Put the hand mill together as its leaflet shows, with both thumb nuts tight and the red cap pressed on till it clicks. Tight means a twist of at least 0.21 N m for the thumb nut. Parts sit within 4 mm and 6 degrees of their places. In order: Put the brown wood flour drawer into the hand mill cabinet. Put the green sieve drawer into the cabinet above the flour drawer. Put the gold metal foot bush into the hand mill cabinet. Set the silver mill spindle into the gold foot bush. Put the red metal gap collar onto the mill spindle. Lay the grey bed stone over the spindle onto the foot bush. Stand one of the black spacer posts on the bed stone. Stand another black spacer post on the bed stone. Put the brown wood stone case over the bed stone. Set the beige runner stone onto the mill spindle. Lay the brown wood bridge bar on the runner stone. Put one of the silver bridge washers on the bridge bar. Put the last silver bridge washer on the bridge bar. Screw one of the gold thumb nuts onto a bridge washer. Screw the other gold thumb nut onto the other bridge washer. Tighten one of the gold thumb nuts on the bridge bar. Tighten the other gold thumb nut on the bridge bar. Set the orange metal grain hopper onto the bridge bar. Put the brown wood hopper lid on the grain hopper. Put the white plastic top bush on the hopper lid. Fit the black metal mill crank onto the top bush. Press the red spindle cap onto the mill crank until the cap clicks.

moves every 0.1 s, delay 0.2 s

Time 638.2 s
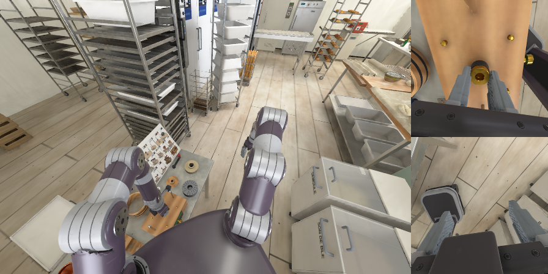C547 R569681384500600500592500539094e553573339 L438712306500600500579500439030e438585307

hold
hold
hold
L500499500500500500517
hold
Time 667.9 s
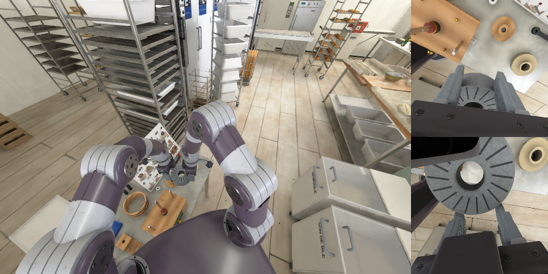C547 R480670340496600499505501600052e502552313 L449670342504600499507501600050e445565291

R483478488 L498478489
R477473481 L492474481
R474475476501500504500 L489476475
R471479473 L486480472
R469483471 L485485470
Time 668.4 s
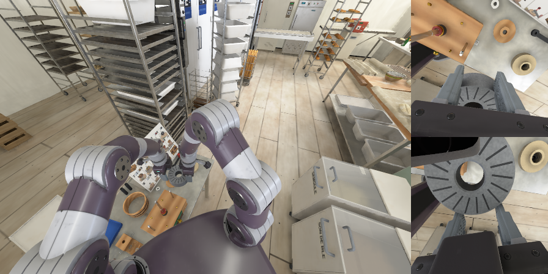C547 R476663334497600500505500600052e503546304 L445663336504600500507500600050e442557283

R468487470 L484488470
R469488470 L483489470
R468488469 L483490470
R469489469e498498490 L484491469e492484483
R470491470e498500491 L485493470e492483487
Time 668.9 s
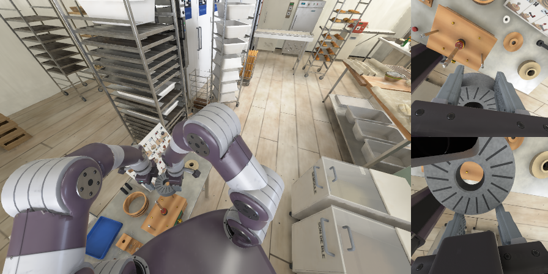C547 R464657319497600500504500600052e500543295 L434657321505600500507499600050e438550270

R472494473e498501492 L487496473e493486491
R478502482 L493504482
R484508490 L500510490
R489505496 L504508496
R491499499
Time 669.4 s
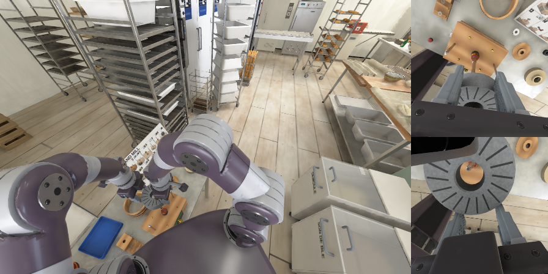C547 R455658307497600500505500600052e496546291 L424658309505600500507499600051e435547267

hold
hold
hold
hold
hold
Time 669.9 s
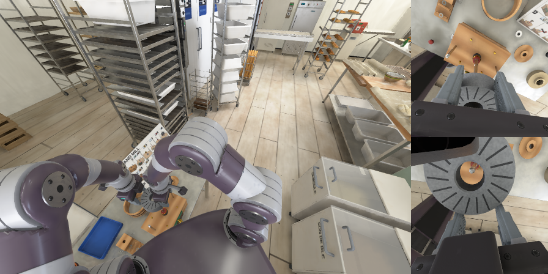C547 R455660306497600500505500600052e495547290 L424659308505600500507500600051e434547267

R491497500 L507499500
R491501500 L507503499
R490507499 L508509499
R490516500 L508519499
R489524500 L508526500
